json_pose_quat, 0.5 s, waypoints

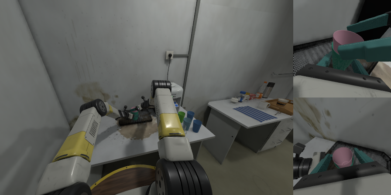R 881 -125 142, 68 52 -52, 61 -79 0, 90. L 883 -125 57, 59 -64 -49, -73 -68 0, 68. Camera -44 -24 686, 88 -23 -41, -25 -97 0
{"right": {"position": [0.881, -0.125, 0.142], "rotation": [0.157, -0.827, -0.279, -0.462], "gripper": 0.090}, "left": {"position": [0.883, -0.125, 0.057], "rotation": [0.202, 0.791, -0.344, 0.464], "gripper": 0.068}}

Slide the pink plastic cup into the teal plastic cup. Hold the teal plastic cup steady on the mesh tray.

{"right": {"position": [0.858, -0.142, 0.155]}, "left": {"position": [0.883, -0.124, 0.057], "rotation": [0.202, 0.790, -0.344, 0.465], "gripper": 0.096}}
